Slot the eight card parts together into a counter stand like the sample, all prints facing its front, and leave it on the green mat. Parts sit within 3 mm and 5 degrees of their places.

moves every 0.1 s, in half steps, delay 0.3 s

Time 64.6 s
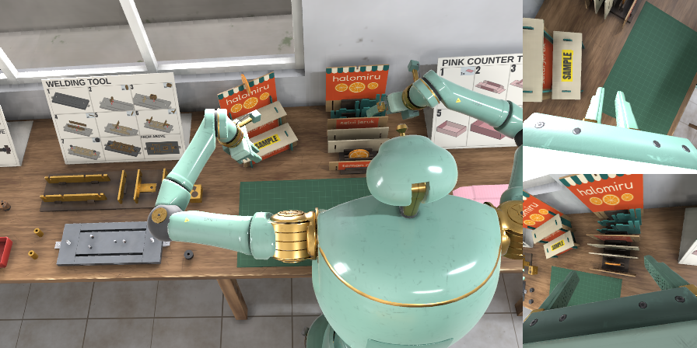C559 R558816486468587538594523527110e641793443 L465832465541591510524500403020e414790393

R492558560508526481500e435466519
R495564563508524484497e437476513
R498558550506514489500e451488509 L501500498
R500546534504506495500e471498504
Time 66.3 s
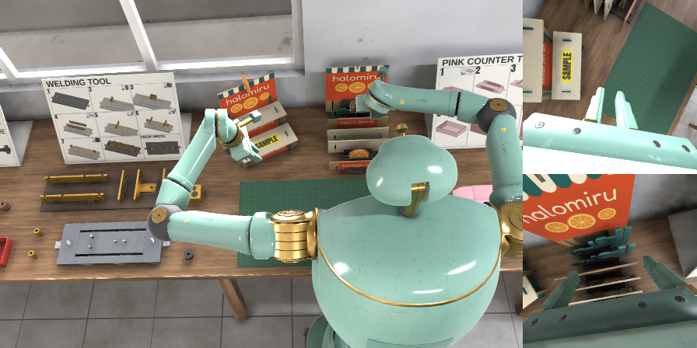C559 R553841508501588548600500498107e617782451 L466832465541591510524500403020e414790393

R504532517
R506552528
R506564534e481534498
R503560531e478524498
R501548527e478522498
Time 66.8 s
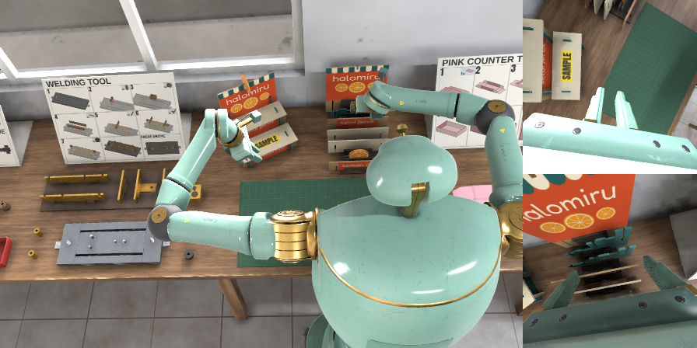C559 R554846510501588548600500498107e615786451 L466832465541591510524500403020e414790393

R500534518
R500524513
R501510506
R502502501
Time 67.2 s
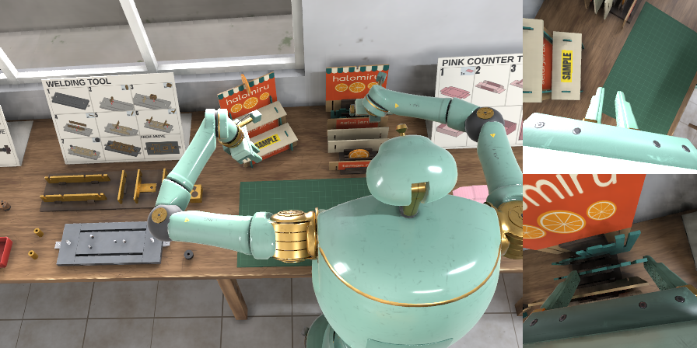C559 R555857516501588548600499498107e611790451 L466832465541591510524500403020e414790393

hold
hold
R500500500500500500478
hold
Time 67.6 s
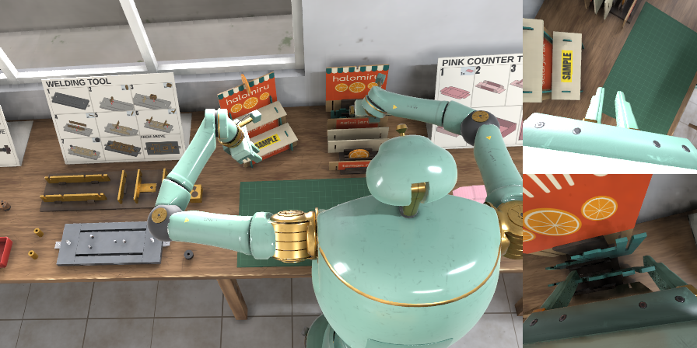C559 R555861518501588548600500498107e610793450 L466832465541591510524500403020e414790393

hold
hold
hold
hold
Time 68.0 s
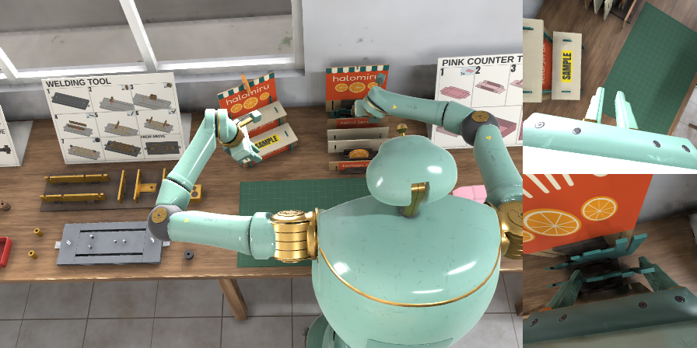C559 R555861518501588548600499498093e610793450 L466832465541591510524500403020e414790393

R500494497
R500476497
R500456497
R501436496
R501420493
R500406487
R498402483500498500500
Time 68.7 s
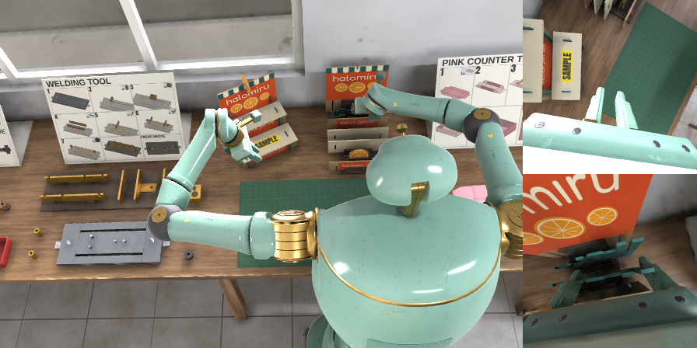C559 R555856518501587548600500498093e611790451 L466832465541591510524500403020e414790393

R485414472498490499500
R468436458498480499500
R454468449500470500500
R446496445500466500500
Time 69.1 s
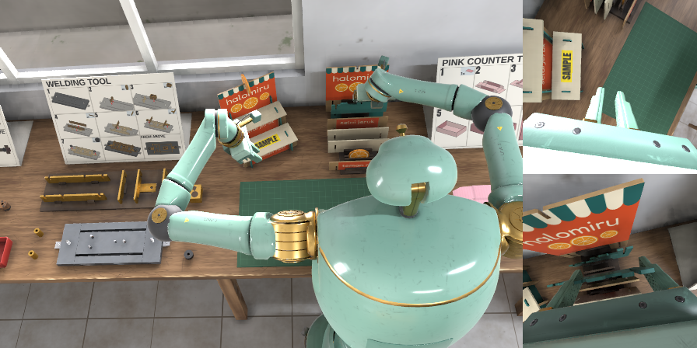C559 R554835515500587549600500500093e615775452 L466832465541591510524500403020e414790393

R442508444500464500500
R441512446500464500500
R442512444500464500500 L500498500
R445512444500464500500
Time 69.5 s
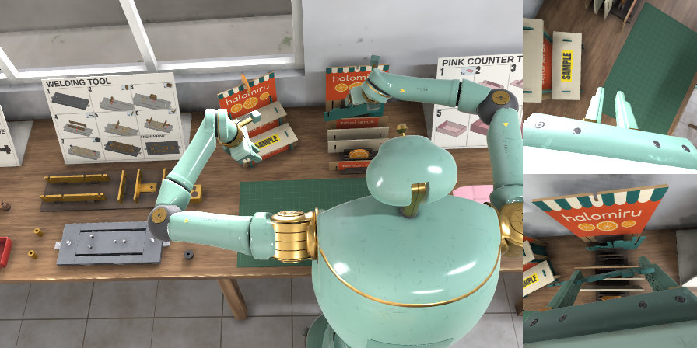C559 R545829506491587548598500519093e615773452 L466832465541591510524500403020e414790393

R443512443499464502500
R442512444497464500500
R442512444500464500500
R443512443500464500500
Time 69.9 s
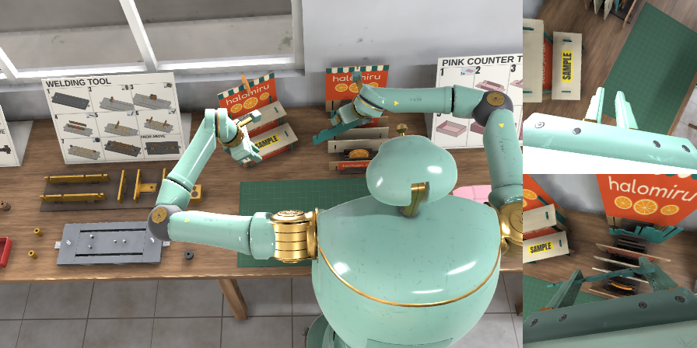C559 R531832493477587543588499547093e612776452 L466831465541591510524500403020e414790394

R445512441500464500500
R445510444499464502500
R445510444499464502500
R446510443500464500500
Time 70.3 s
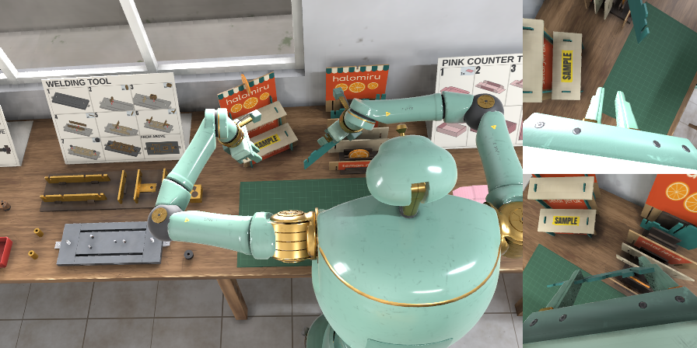C559 R520834482468588536574499567093e608778452 L466832465541591510524500403020e414790394

R445512441500464500500
R446512443500466500500
R446512443500464500500
R448512444500464500500
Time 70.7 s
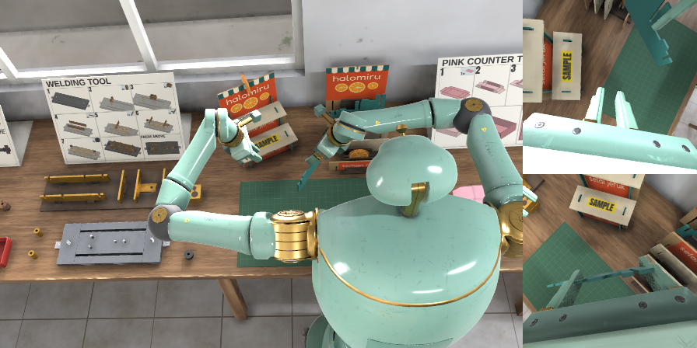C559 R507837470459587526553500585093e601780451 L466832465541591510524500403020e414790394

R451522444499464502500
R456534446499466502500
R472560456499468502500
R487578469500474500500
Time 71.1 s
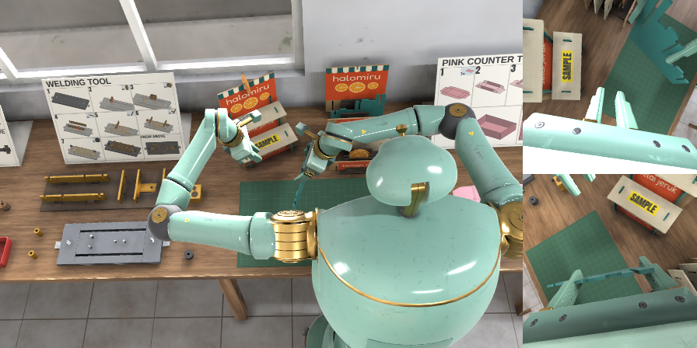C559 R495840457454588514529499596093e592783450 L466831465541591510524500403020e414790394

R497572482500484500500
R501554493500492500500
R500526497
R501508498
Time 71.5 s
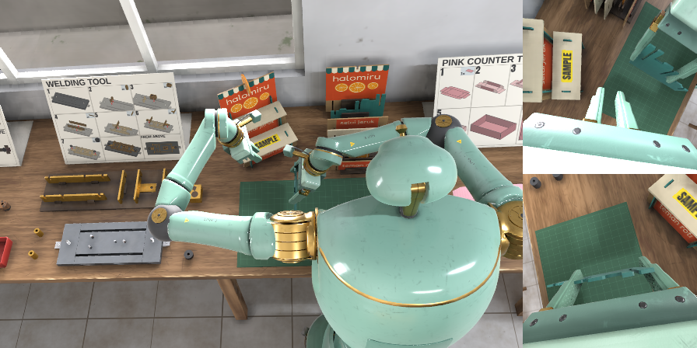C559 R489852448452588503506500600093e586791447 L466832465541591510524500403020e414790394

hold
hold
R495500503500500500509
R491504508
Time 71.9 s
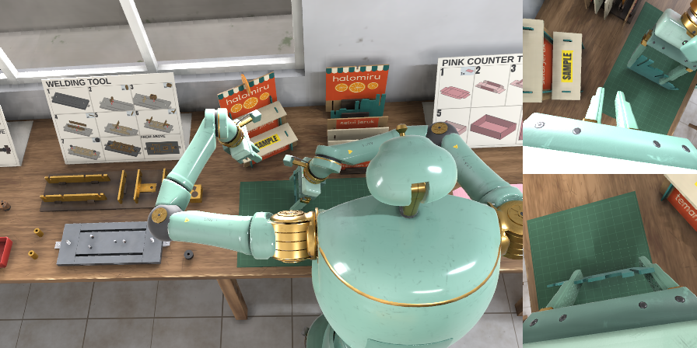C559 R489860447452588501502500600093e585796446 L466831465541591510524500403020e414790394

R492506506
R497504503
R502502504
R502502504502500501514
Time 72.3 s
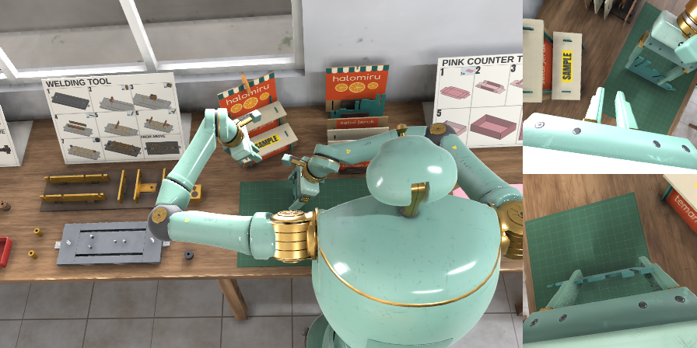C559 R487861448452588501502500600094e584796445 L466832465541591510524500403020e414790394

R501502506500500500505
R499500504500500500497
R500498503
R502498504500500500497
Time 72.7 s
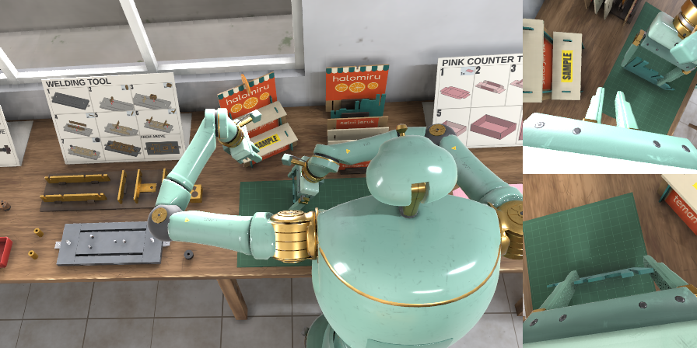C559 R487861449451587501502499600108e584797445 L466831465541591510524500403020e414790394

R502498504
R501498506500500500497
R501500506
R499500504
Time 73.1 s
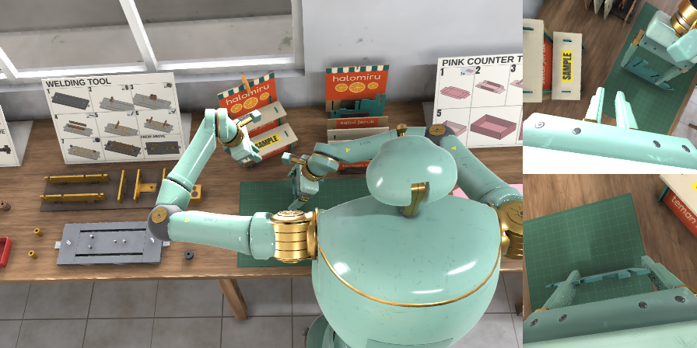C559 R487861450452588501502500600102e584797445 L466831465541591510524500403020e414790394

R499500504
R502500504
R502500504
R502498504
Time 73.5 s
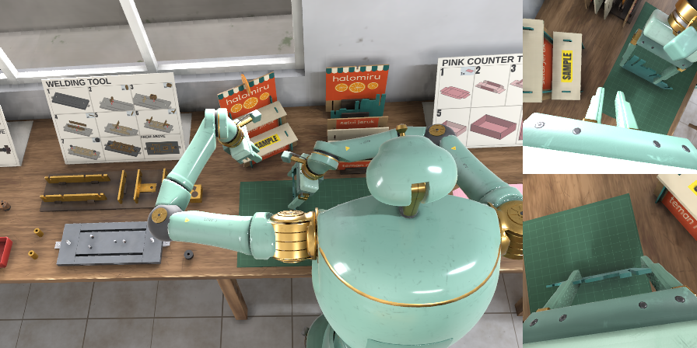C559 R487861451452587501502500600099e584797445 L466831465541591510524500403020e414790394

R499498504
R501500506
R502500504
R502500504
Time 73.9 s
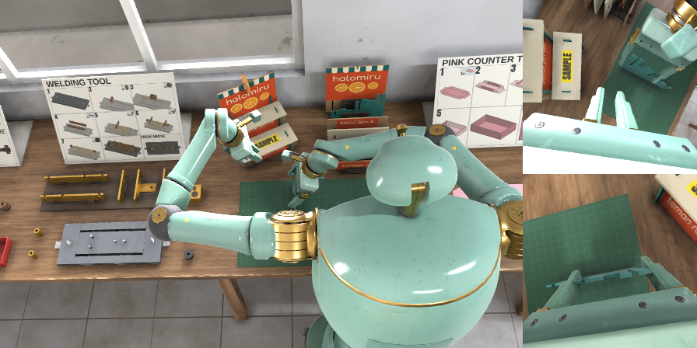C559 R487861452452588501502500600099e584797445 L466831465541591510524500403020e414790394

R500498503
hold
hold
hold
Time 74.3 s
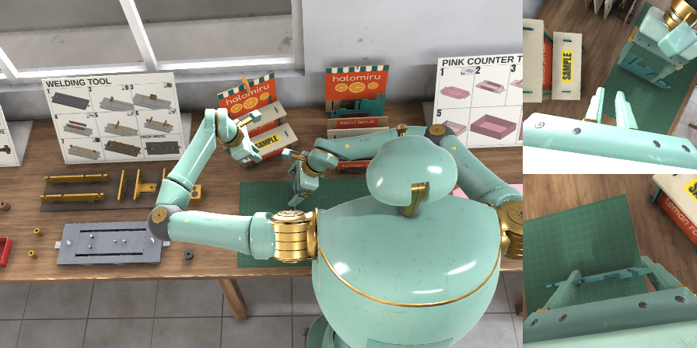C559 R488861453452588501502500600099e584797445 L466831465541591510524500403020e414790394

R500500497
R499500494
hold
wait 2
R508484499500500500508
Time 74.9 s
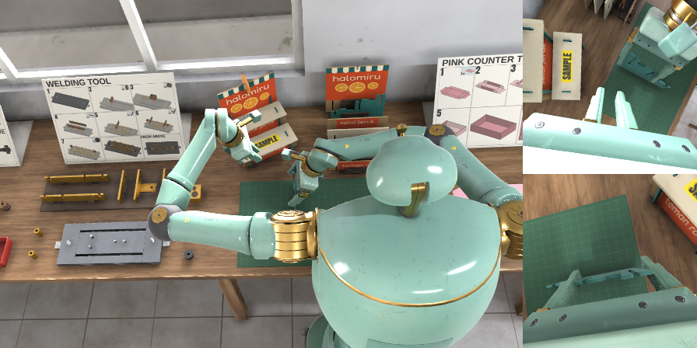C559 R487861452452588501502500600099e584797445 L466832465541591510524500403020e414790394

R520466498
R530450499
R538440501500502500500
R548438514502512501500
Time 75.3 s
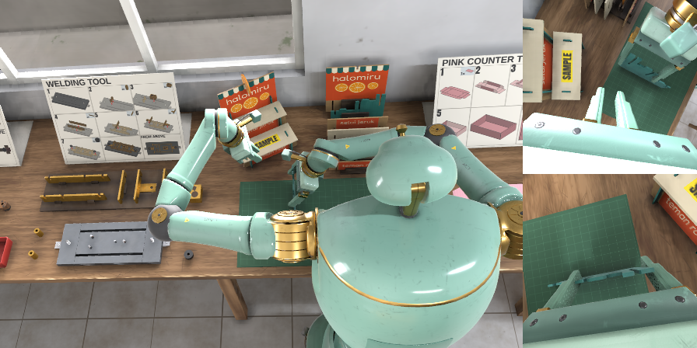C559 R489859452452588501502500600107e586794446 L466832465541591510524500403020e414790394

R554450526502522501500
R552468538502530504500
R545486543502534504500
R544492544503536503500
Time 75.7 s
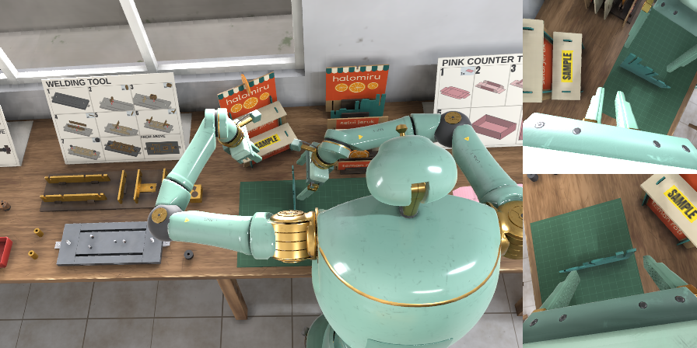C559 R497847455451587505508499600107e597786450 L466831465541591510524500403020e414790393

R542494543503536503500
R544494544503536503500
R546494545505534504500
R544494544505534504500
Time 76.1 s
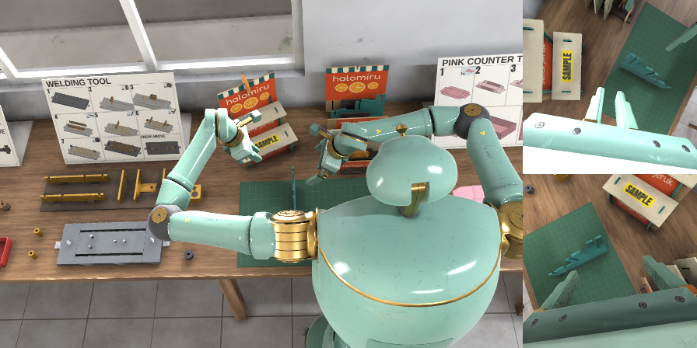C559 R508843464452586519533497594107e606785451 L466832465541591510524500403020e414790393

R542492543503536503500
R545492543503536503500
R545494543505534504500
R547494544505534504500
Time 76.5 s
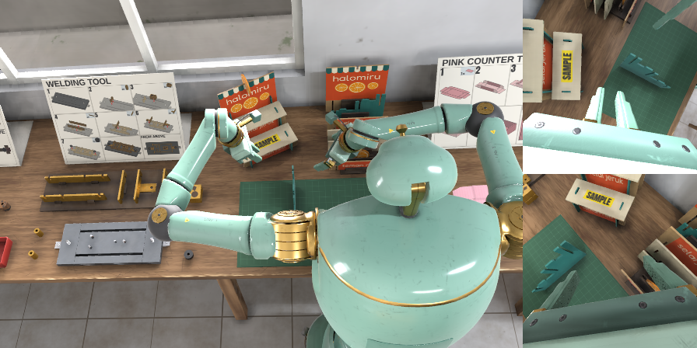C559 R516843472456584532554497584107e611785452 L466831465541591510524500403020e414790393

R545492543503536503500
R544492541503536503500
R547492541505534504500
R548494542505536504500
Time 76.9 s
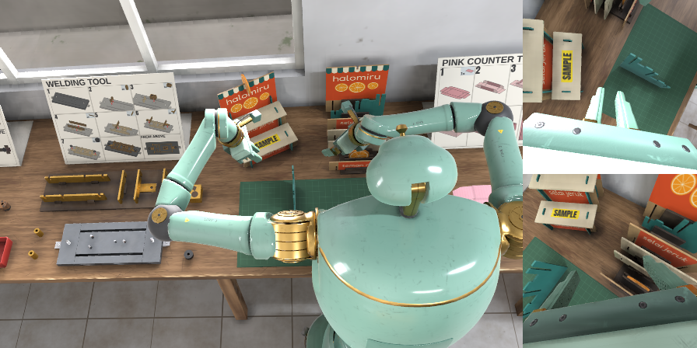C559 R526841482464582545574497567107e616784451 L466831465541591510524500403020e414790393

R547494541503534503500e506484499
R547492541504536501500e502466501
R548492542504536501500e496458502
R547494541503534503500e497466500
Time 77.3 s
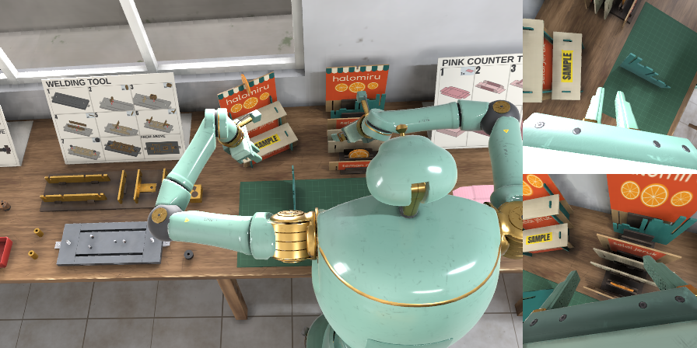C559 R536840491475580555589497545107e620784451 L466831465541591510524500403020e414790393

R548496542505534504500e494472501
R546508548503534503500e489484501
R541520554503530503500e483492502
R525528549502518501500e483508502
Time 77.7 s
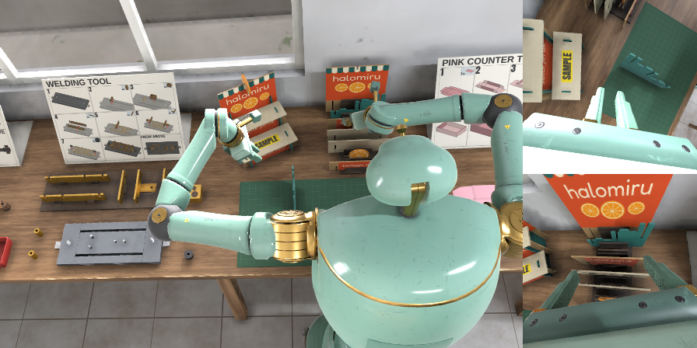C559 R546839501489578561598498520107e620777451 L466831465541591510524500403020e414790393

R509530536502508501500
R503518518
hold
hold
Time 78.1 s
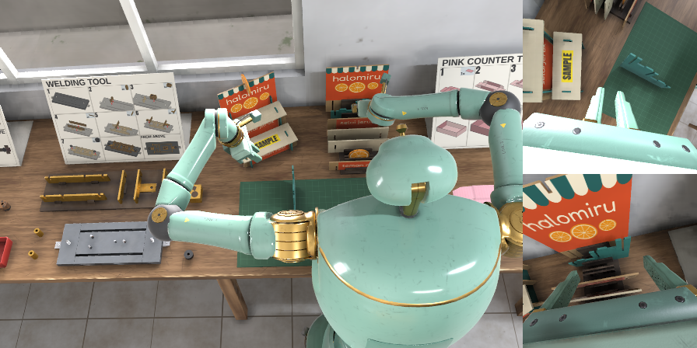C559 R555844513501577564600500498107e616777452 L466832465541591510524500403020e414790393

hold
R498510509
R496522520498498499500
R496534527
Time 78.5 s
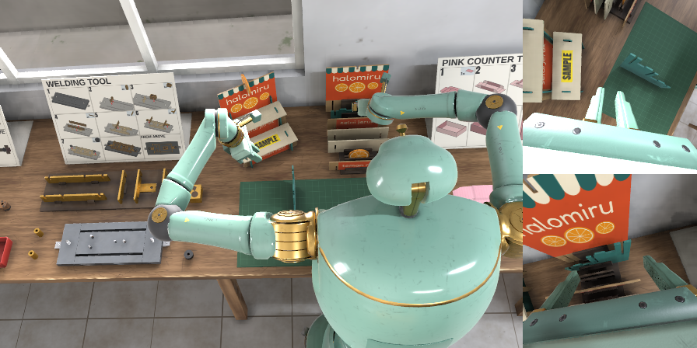C559 R555845514501577564600500498107e616778452 L466831465541591510524500403020e414790393

R498540534
R499538533
R500532528
R499524520
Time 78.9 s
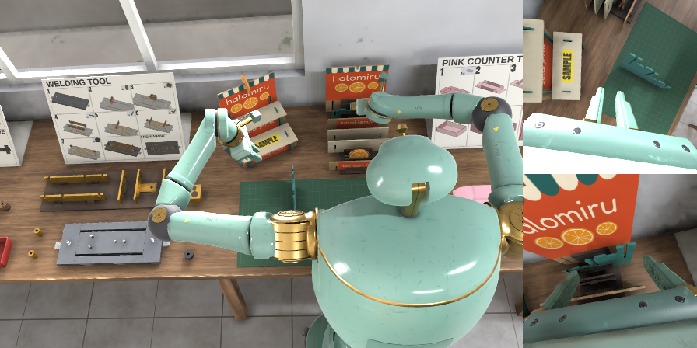C559 R555850518501577564600500499107e613781452 L466831465541591510524500403020e414790393

R500518513
R499508507
hold
hold
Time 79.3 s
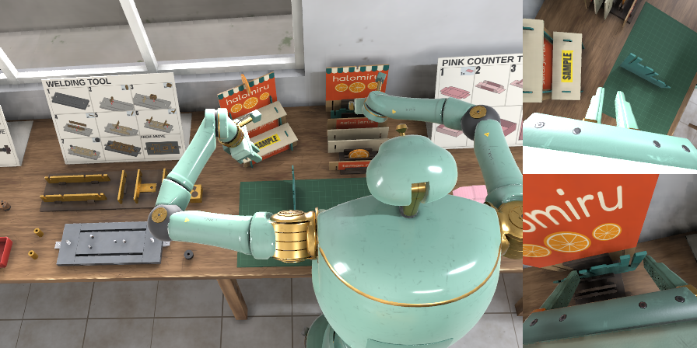C559 R555857524501577563600499499107e609788451 L466832465541591510524500403020e414790393

R501498498501500498478
hold
hold
hold
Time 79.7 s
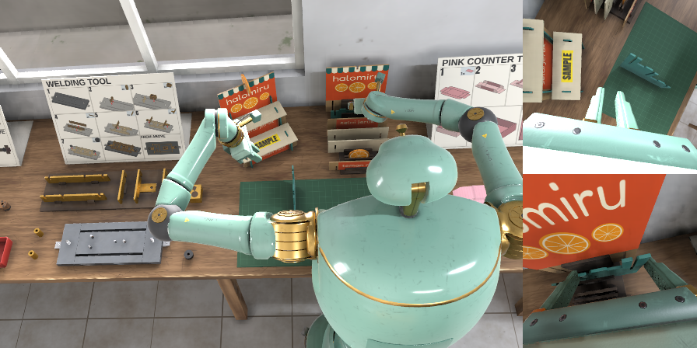C559 R554859525501577564600499499106e608789451 L466831465541591510524500403020e414790393

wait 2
R501496498
R501478498
R500454497 L502500501
R499428494 L511502515
R499412492 L522506533
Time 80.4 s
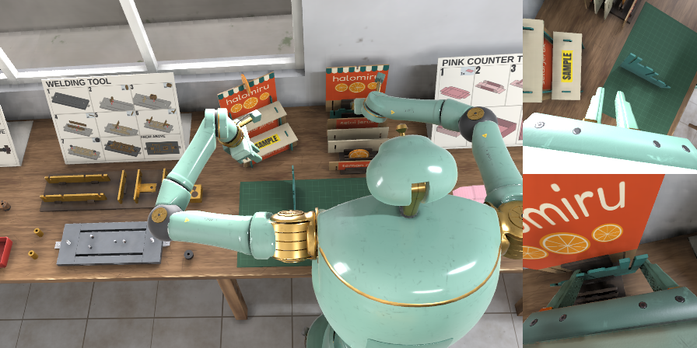C559 R555858525502577564600499499093e608789451 L466832465541591510524500403020e414790393

R500402487 L534512556
R500400482500496500500 L547516572
R490420465498484499500 L560516575500502500500
R481452448497472500500 L569514567502504501500
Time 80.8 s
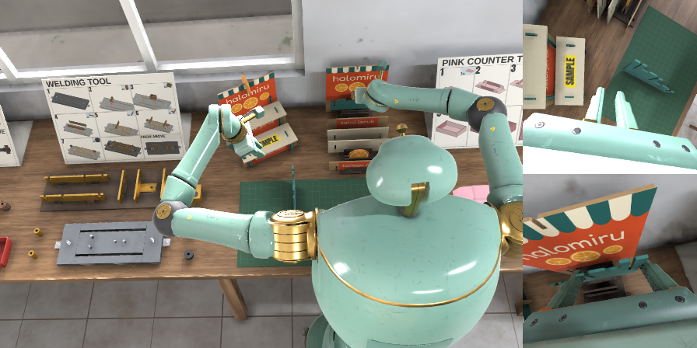C559 R554839524501577564600499499093e612776452 L470833473541591510524500403020e418796402

R474480440499466502500e539478493 L578512559502506501500
R473500439500462500500 L586508550503506500500
R472512440500462500500 L591504541503508500500
R470514439499462502500 L594502534500510500500
